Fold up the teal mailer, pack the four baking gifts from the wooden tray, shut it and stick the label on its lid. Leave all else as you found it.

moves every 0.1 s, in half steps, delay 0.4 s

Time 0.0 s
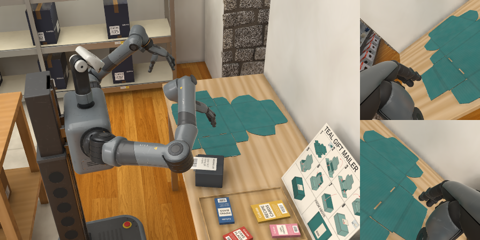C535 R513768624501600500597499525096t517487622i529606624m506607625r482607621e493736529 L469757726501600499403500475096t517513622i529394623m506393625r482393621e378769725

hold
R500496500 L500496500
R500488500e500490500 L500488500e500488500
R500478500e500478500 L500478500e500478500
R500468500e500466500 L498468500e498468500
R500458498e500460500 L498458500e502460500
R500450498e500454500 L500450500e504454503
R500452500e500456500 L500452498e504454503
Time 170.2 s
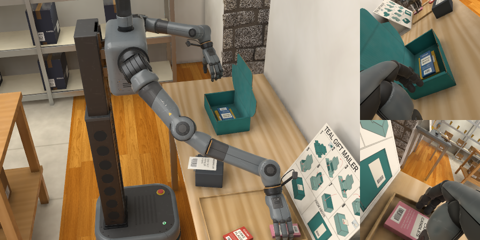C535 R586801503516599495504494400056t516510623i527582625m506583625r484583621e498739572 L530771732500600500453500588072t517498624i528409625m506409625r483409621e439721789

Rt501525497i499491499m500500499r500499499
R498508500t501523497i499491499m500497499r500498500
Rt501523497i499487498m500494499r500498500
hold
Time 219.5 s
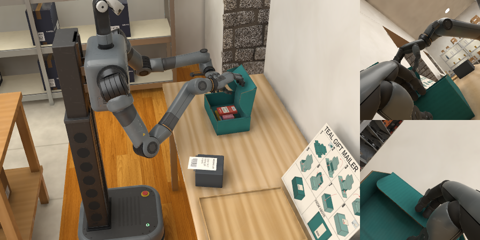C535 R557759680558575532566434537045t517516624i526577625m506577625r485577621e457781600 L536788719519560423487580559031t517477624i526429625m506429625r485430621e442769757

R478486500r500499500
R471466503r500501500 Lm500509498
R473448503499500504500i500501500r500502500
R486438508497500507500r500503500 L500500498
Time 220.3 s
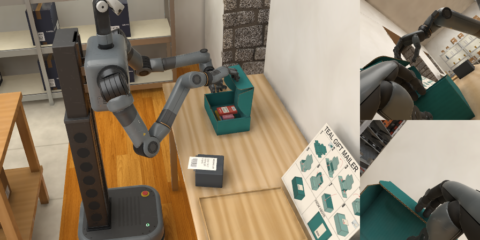C535 R550750680556577531567436537045t517516624i526578625m506578624r485576621e457781601 L536788719519560422487580559031t517477624i526429625m506430625r485430621e442769757

R527466528481500533500i500502500m500502500e592414528 L498502508m500493502
R539474528481500533500t500497500i500503500m500503500r500503500e579412535 L499518506
R548484527482500531500e566412537 L500530502
R552496528485500528500t500497500i500503500m500503500r500503500e550424536 L500526500
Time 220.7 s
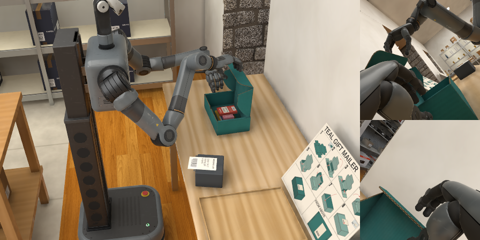C535 R553739684541588523577453543050t517514624i527580625m506580625r484580621e475771605 L536784719518562423486579560028t517477624i526429625m506436623r485430621e441769758

R553506522488500522500e538434526 L500514500
R532508512i500502500e520462510
R512504502500500502500m500501500
L498500498
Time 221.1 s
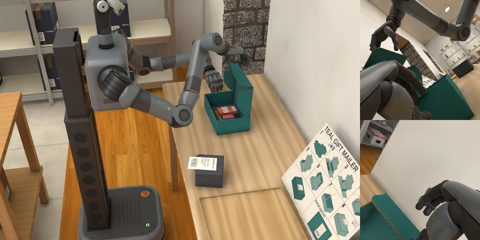C535 R560735690518598510585479548056t517511624i527583625m506583625r484583621e493752613 L536788720518561423486579560031t517477624i526429625m506430625r485430621e441768758

hold
hold
hold
hold
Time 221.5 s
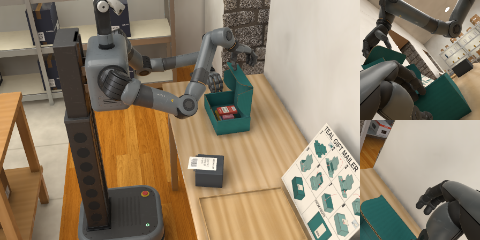C535 R566736692510599506587488549059t517509624i527585625m506585625r484585621e498743616 L536789720518562423486579560031t517477624i526429625m506430625r485430621e441769758

R500500502
hold
hold
hold
L498488500
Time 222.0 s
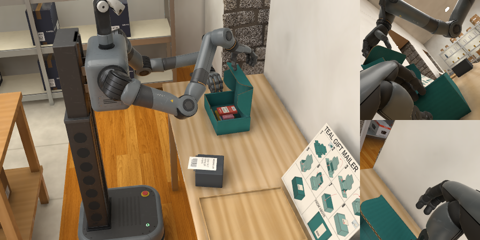C535 R566736692511599506587488549059t517509624i527585625m506585625r484585621e498743616 L536790720518562423486579560031t517477624i526430624m506430625r485430621e441769758

L498476500
L501474496
L501482494
L501500494
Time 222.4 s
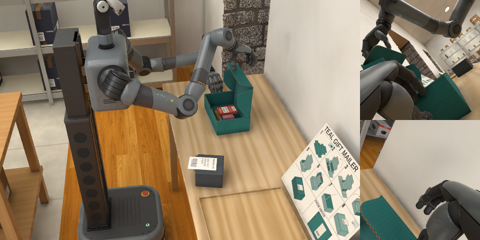C535 R566736692511599506587488549059t517509624i527585625m506585625r484585621e498743617 L536790720518562423486579560031t517477624i526430624m506430625r485430621e441769758

L501520494
L501526496
L500520498
L500514498
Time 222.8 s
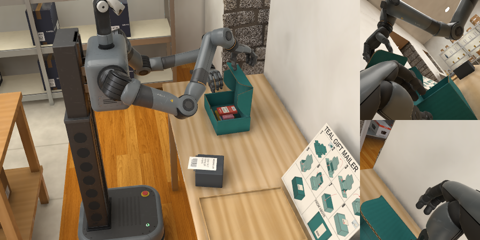C535 R566736692511599506587488549059t517509624i527585625m506585625r484585621e498743617 L536785719518562423486579560031t517477624i526430624m506430625r485430621e441769758

R502502498
Li500501500m500504499
Lm500505499
R502502498 Li500502500m500506499
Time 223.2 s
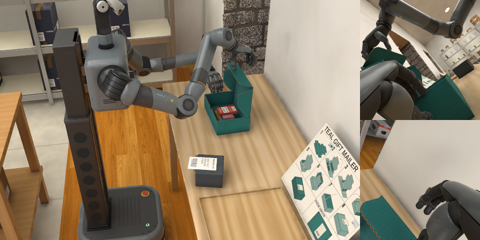C535 R566736693511599506587488549059t517509624i527585625m506585625r484585621e498743617 L536788719518561423486579559032t517477624i526429625m506427625r485430621e441769757

R506514499500500502500 L501510496
R509526498497500504500 Lm500507500
R500538498497500507500 Li500502500m500507500
R486544497497500507500 Li500502500m500508500
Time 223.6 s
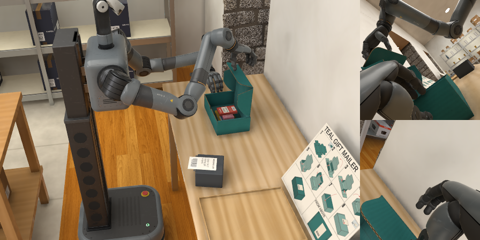C535 R566736692511599506587488549059t517509624i527585625m506585625r484585621e498743616 L536788719519561423487580559033t517477624i526429625m506426625r485430621e441769757

R471542494 L500512498i500502500m500508499
R459538490
R453538489i500499500
R455540489500500498500i500500499r500499500 Lm500509498
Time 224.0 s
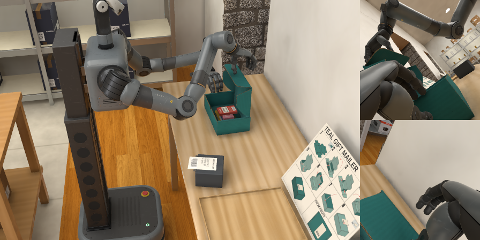C535 R565742692507600504587492549060t517509624i527585625m506585625r484585621e497745616 L536788719519560423487580559032t517477624i526430625m506427625r485430621e441769757

R457542490503500496500t500504500i500498500m500499500
R459544490503500496500t501508500i500496500m500497500
R461546491503500496500t501513499i499493500m500496499r500495500 Lm500510498
R465550493503500496500t501511499 Li500501499
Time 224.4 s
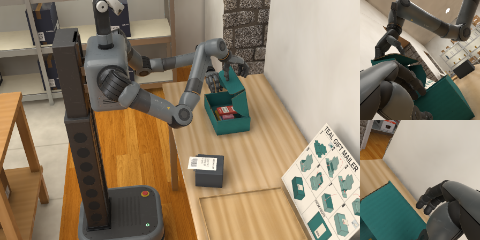C535 R556750690507600504587492549059t517509624i527584625m506585625r484585621e493753613 L536788719519560422487580559032t517477624i526430625m506428625r485430621e442769757

R467554492503500493500t500505499m500498500r501494500 Lm500510497
R471556492506500489500t500501500i500497500r500497500
R477556492507500487500t499500500i500499500m500501500r500501500 Lm500510497
R483554493507500487500t499500500i500502500r500504500 Lm500511497
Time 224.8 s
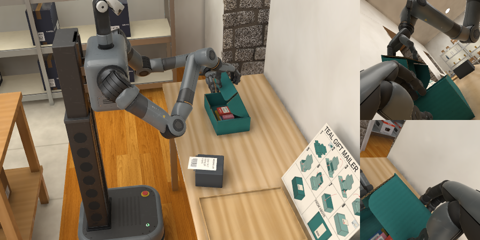C535 R547758688511599506587488548051t517515624i527583624m506582624r484581621e486762607 L536788719519560422487580559031t517477624i526430625m506428625r485430621e442769757

R489544496506500489500t500501500m500501500 Li500499500
R496530497
R502518498500500498500
R504512499t499502500m500499500
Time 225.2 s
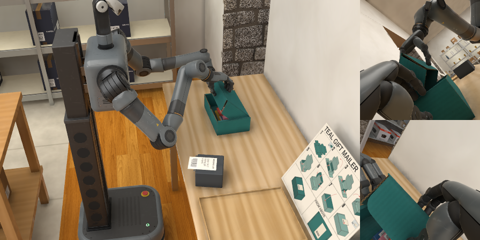C535 R541768687520597511585477547052t518514624i527583624m506581624r485579621e476770600 L536788719519560423487580559031t517477624i526431624m506429625r485430621e442769757

Rt499503500 Lm500511497
Rt499504500 Li500500501
R504508499 Lm500512497
R500516498500498498500t498505500i500499501m500498500
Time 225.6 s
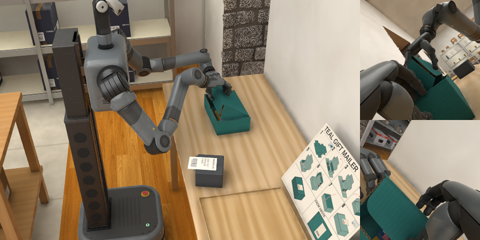C535 R539773686525596514584471546055t518512624i527585624m506582624r484582621e470774596 L536788719519560423487580559031t517477624i526430624m506429625r485430621e442769757

R495524495501498496500i500498501
R486524487500498498500t498506500e481506474
R481518480t499506499i500498500
R473510481494500509500t499502499i500499500m500498500r500499500
R468504484489500516500t500503499i500497500r500497500 Lm500513497
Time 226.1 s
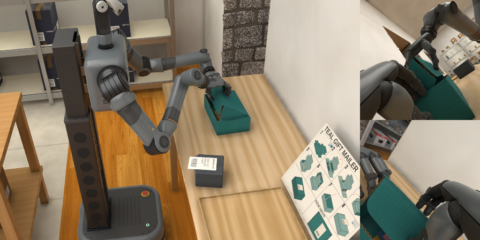C535 R539774686526595515583470547055t518512624i527585624m506582624r484582621e469774595 L536788719519560423487580559031t517477624i526430625m506429625r485430621e442769757

R471514490488500520500t500495500i500496500r500501500
R478528496488500522500
R486534499490500519500i500497500 Lm500513496
R492532500491500513500i500499500 L500510498
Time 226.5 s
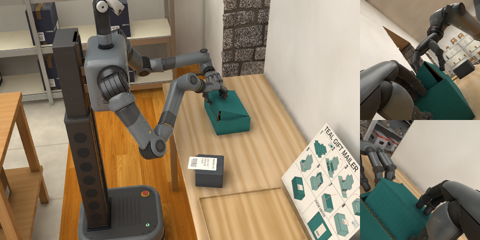C535 R534777683525596515583471547051t516517623i527585625m506583624r484581621e465776591 L536788719519560422487580559031t517477624i526430625m506429625r485430621e442769757

R498526500494498509500m500498500 L500498500
R502518500 L497482504
R502506500i500501500m500498500 L492450511m500498501
R498494498 L484432519m500491503
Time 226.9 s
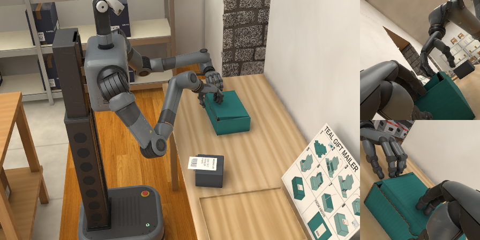C535 R528781681511599507586487549053t516513623i527582625m506583624r484582621e465776593 L536788719519560422487580559031t517477624i526430625m506429625r485430621e442769757

R498472498 L484442519m500490503
R500450500m500500501 L489464514e488490518
R502456500m500501500 L495484507
R502474500 Lm500499500
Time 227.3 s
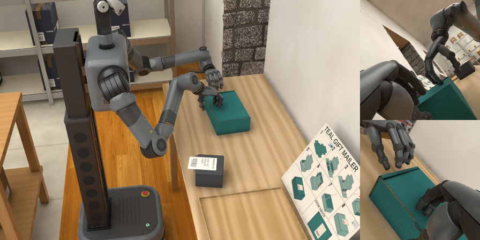C535 R528785681508600504586491550053t516512623i527581625m506581624r484582621e465776593 L535783720518561423486579560026t517477624i526430625m506440622r485430621e440769759

R500490500 L500500500
hold
hold
hold
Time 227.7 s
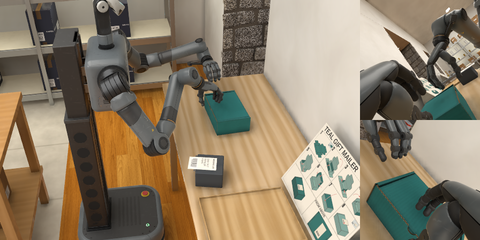C535 R528777681508600504586491550053t516512623i527582625m506581625r484582621e469774595 L533774723518562424486579560030t517477624i526430625m506430625r485430621e437767763

hold
hold
R498498500
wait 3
B496500500
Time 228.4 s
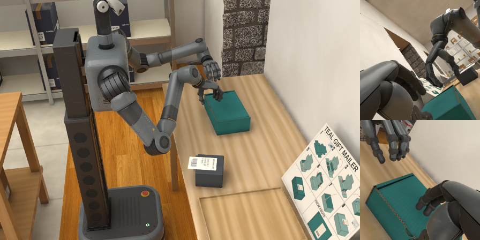C535 R528776681507600504586491550053t516512623i527582625m506582624r484582621e469774595 L533774723518562423486579560030t517477624i526430625m506430625r485430621e437767762

B484500500
B468500500
B455500500
L488492498 B449500501
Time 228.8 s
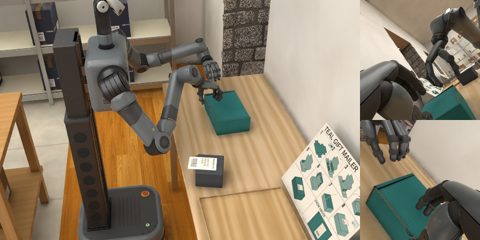C535 R527776681507600504586491550053t516512623i527582625m506582624r484582621e469774595 L533774723518562423486579560030t517477624i526430625m506430625r485430621e437767762

B450500501
B458500501
B471500500
B487500500
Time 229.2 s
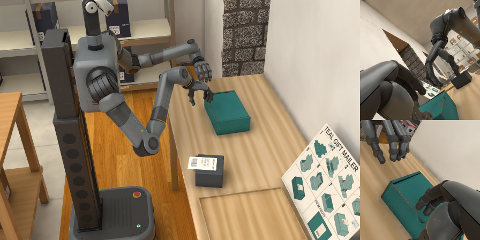C535 R513776679507600504586492550053t516512623i527582625m506582624r484582621e457774594 L518774721518562423486579560030t517477624i526430625m506430625r485430621e425767761

hold
hold
hold
hold
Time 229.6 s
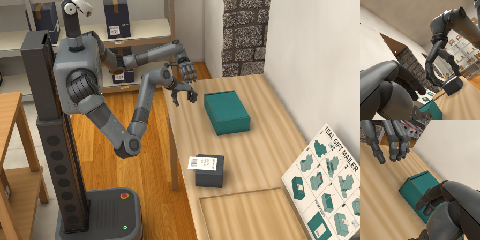C535 R496775677508600504586491550053t516512623i527582625m506582624r484582621e439774592 L501773719519562423486579560030t517477624i526430625m506430625r485430621e407767759

hold
hold
hold
Li500499500
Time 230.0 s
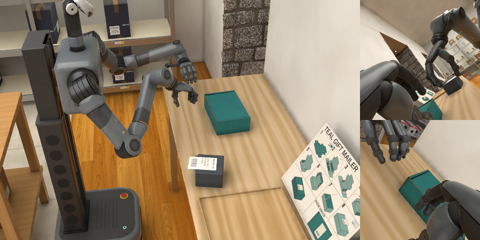C535 R497776677507600504586492550053t516512623i527582625m506582624r484582621e439774591 L502774719518562423486579560030t517477624i526430625m506430625r485430621e406767759

Lt515493500i501488500m500495501r500499500
Lt540475492i503465496m500477504r499488502
Lt550456477i506446485m500444496r496461499
Lt534443462i506445474m500431480r495446489
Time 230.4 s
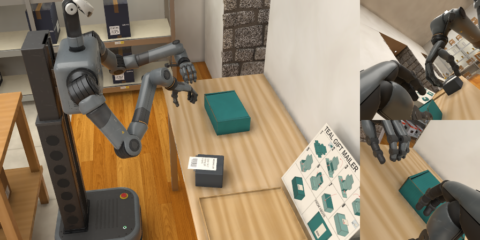C535 R497776677507600504586491550053t516512623i527582625m506582624r484582621e439774591 L502774719518562423486579560030t517477624i526430625m506430625r485430621e406767759

Lt500443458i504468481m500452479r494444474
Lt485462472i501487490m500479486
Lt491487490i501494494m500491492r499490492
Lt495499501i500500499m500503503
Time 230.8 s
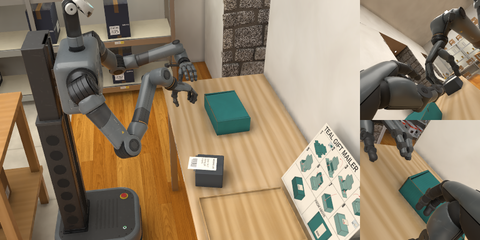C535 R497776677507600504586491550053t516512623i527582625m506582624r484582621e439774591 L502774719518562423486579560043t566445610i530383617m506387627r483402623e406767759

Lt496508510i499508507m500550520r503526517
Lt489514515i498516513m500597499r507577511
Lt480519515i497524515m500593457r508596471
Lt481515510i498518510m500552443r505567445
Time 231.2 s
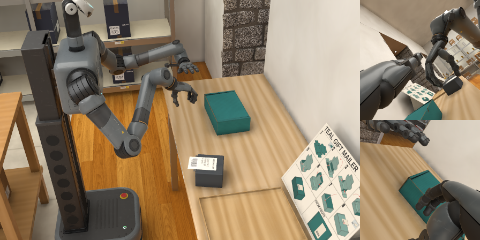C535 R497776677507600504586491550053t516512623i527582625m506582624r484582621e439774591 L502774719518562423486579560028t562400576i533360600m506351606r479360601e406767759

Lt486506501i499509504r501523453
Lt494505501i500505501m500501489
Lt498502499m500500494r500500494
R501500496i500499500r500499500 L502500500t499502501i500497498m500499495r500499495
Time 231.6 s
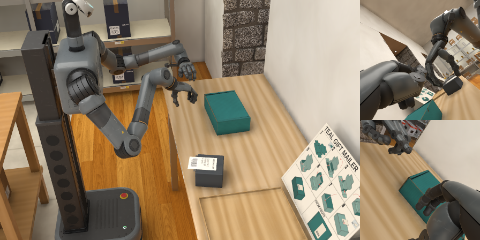C535 R497776677507600504586491550053t516512623i527582625m506582624r484582621e439774591 L502774719518562423486579560000t546416592i530385619m506456590r487455596e406767759

R508498479503502494500 L510498502506496503500t499500500
R520496457506504489500t500501500i500498500m500499500r500498500 L521496506513492507500t499500500i501495497
R532494429509506483500t501505500 L537496509522488510500
R540492410512508478500t500502500i500498500m500498500r500498500 L549496511528484514500
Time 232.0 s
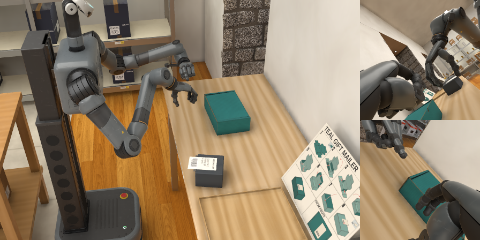C535 R497776677507600504586491550053t516512623i527582625m506582624r484582621e439774591 L502774719518562423486579560000t536422594i529397624m506460567r487463563e406767759

R543494402513510476500t500503500i500498500m500499500 L553496512530482514500
R545494401513510476500t500507500i500495500m500497500r500498500 L555494513532482514500
R545492403513510476500t500501500i500499500m500500501 L553494510532482514500
R543492402515510476500t500505500i500497500m500498500r500497500 L555494509530480514500
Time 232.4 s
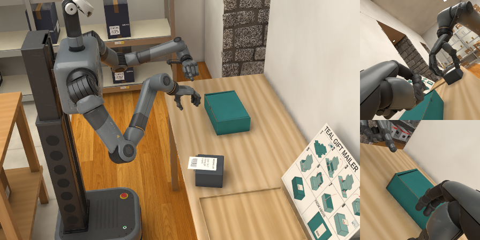C535 R503774666517598509586481546050t517515623i527580625m506581624r484580621e434775584 L508774721519571432477570567000t535423595i529395624m506460565r487462559e409764760

R541494402515510476500t500499500i500499500m500497500 L555494509530480514500
R535498405513510476500t500500501i500498500 L556492507532482514500
R505504411513510476500t500501500i500498500m500499500r500498500 L556492505532482514500
R469510417513510476500t501507499i500495499m500499499r500497500 L557494503530482514500
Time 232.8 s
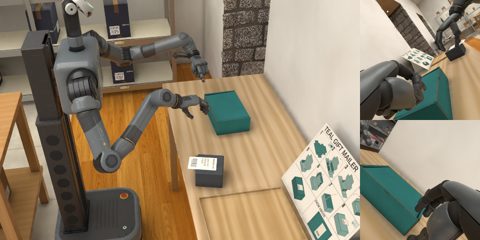C535 R513773645535592517584461537043t517518623i526577625m506579625r485578621e421774569 L520774724517586453461550577000t535423595i529395624m506460565r487462559e416757763

R439514425513510476500t500502500i500499500m500499500 L551494502528482514500
R422518428513510474500t500504500i500497500m500498500r500497500 L543494500524484511500
R416520429513510474500t500498500i500499500r500499500 L527496499517490505500
R416520431515510476500t500501500r500498500 L512498500
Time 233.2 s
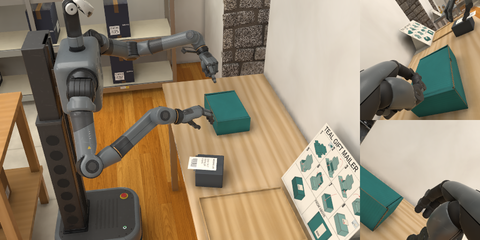C535 R517772626552582523578443527039t517520624i526575625m506576625r485576621e405773562 L532773726512596476446527580000t535423595i529395624m506460565r487462559e426749763

R417522431515510476500t500506499i500497500m500498500 L504500501504498501500
R422522430513510476500t500501500i500498500m500496500r500497500
R443530424513510476500t500503500i500498500m500499500
R472538421514510478500t500499500i500499500m500499500
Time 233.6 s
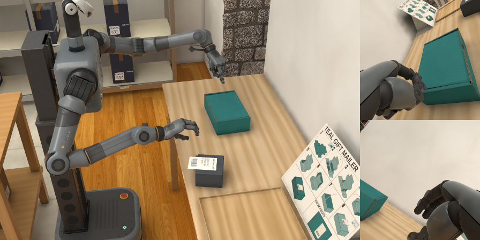C535 R501776610568569527567428516034t517523623i526572625m506574624r485573621e372772567 L540772726507599491437511577000t535423595i529395624m506460565r487462559e436742759

R501542423514508480500r500499500
R519542430512508482500t500505499i500497499m500498499
R519528455509506487500t500499500i500501500m500499500
R510514480t500503500i500498500
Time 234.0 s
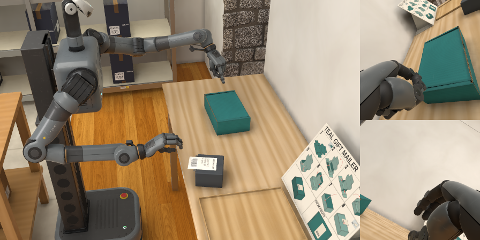C535 R487780594580553528554416504028t517526623i526569625m506572624r485570621e350764578 L540772727506599492437510577000t535423595i529395624m506460565r487462559e436742759

R503504494500502498500t501506499i500496500m500498500
Rt501509498i500494499
Rt500497500i500502500m500500501
Rt499492502m500499501
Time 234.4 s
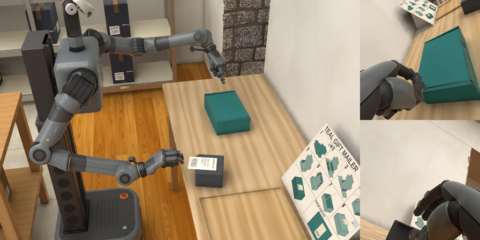C535 R490787582587541528544410495026t517527623i525568624m506571624r485569621e354768579 L540772726506600492437510577000t535423595i529395624m506460565r487462559e436742759

R502502500t499492502m500499500
R513504498
R527506497
R540506495
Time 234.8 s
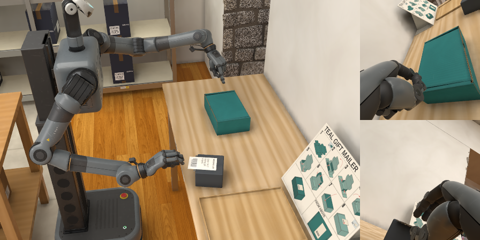C535 R491787581587540527543410495021t518530622i525566624m506570625r485569621e355769580 L540772727506599492437510577000t535423595i529395624m506460565r487462559e436742759

R548506495
R546504495
R538500495
R523498496
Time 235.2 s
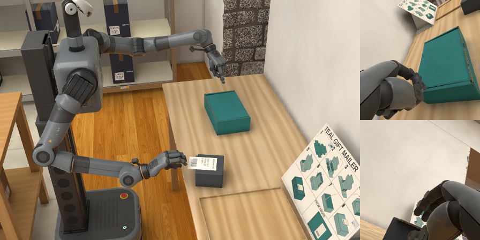C535 R495788581587540527543410495027t517525624i525568624m506568624r485569621e358770579 L540772727507599492437510577000t535423595i529395624m506460565r487462559e436742759

R511500498
hold
hold
Rt500504500i500499500m500498500r500498500
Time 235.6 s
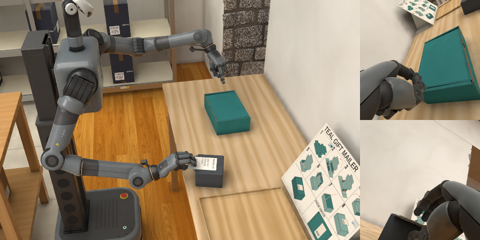C535 R504789580587540527543410495027t517525624i525568624m506568624r485569621e366774577 L540772727506599492437510577000t535423595i529395624m506460565r487462559e436742759

Rt500506500i500497500m500495500r500496500
Rt500506500i500497500
Rt500505500i500497500m500495500r500496500
Rt500505500i500496500m500495500r500496500
Rt500505500m500495500r500496500
